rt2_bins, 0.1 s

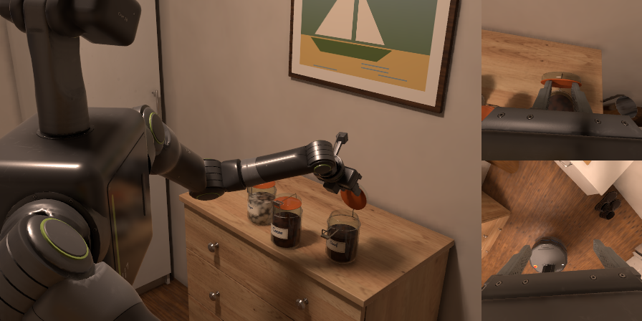R 641 -234 168, 0 0 -100, 0 -100 0, 110. L 577 607 206, 47 57 -67, 77 -64 0, 34. Camera 360 -722 836, -6 92 -38, 100 6 0

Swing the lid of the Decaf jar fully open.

0 128 128 128 128 128 128 0 132 133 127 125 130 128 176
